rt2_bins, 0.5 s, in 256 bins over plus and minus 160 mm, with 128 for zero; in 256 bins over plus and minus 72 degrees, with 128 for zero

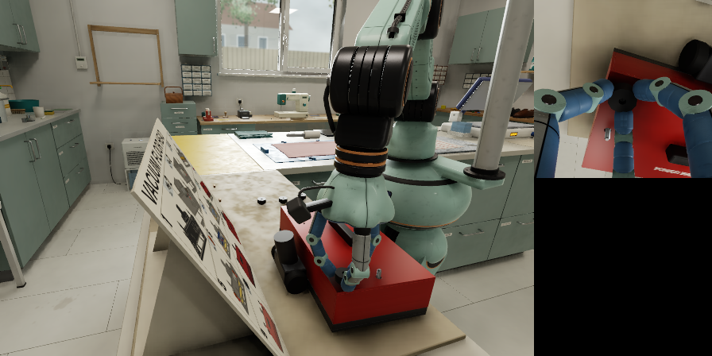R 481 428 102, 0 0 -100, -29 -96 0, 21, tips 0 -18 147, 15 10 146, -16 10 146. Base. Camera 690 705 353, -30 -90 -33, -95 31 2

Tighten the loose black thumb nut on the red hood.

0 128 128 128 128 128 103 244 128 128 128 129 127 127 127 127 128 128 128 128
